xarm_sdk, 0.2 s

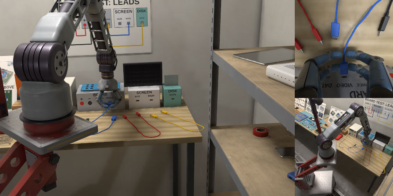R 713 297 839, 0 0 -100, -74 67 0, 7, tips 19 -11 130, 18 12 131, -18 16 132, -18 -16 132. Base. Camera -304 -957 1437, 68 66 -33, 69 -72 -3
arm.set_servo_cartesian([712.8, 296.7, 838.9, 179.7, -0.1, -132.0])
arm.set_gripper_position(44)
arm.move_thumb(18.6, -11.0, 130.3)
arm.move_index(18.4, 11.5, 131.1)
arm.move_middle(-18.4, 15.6, 132.3)
arm.move_ring(-18.4, -15.7, 132.2)
base.move(0.0, 0.0, 0.0)

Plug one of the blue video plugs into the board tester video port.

arm.set_servo_cartesian([716.4, 300.3, 838.9, 180.0, 0.0, -132.1])
arm.move_thumb(18.5, -10.9, 130.7)
arm.move_index(18.4, 12.0, 130.8)
arm.move_middle(-18.4, -1.4, 123.3)
arm.move_ring(-18.4, 0.3, 123.2)
base.move(-0.1, 0.1, 0.0)
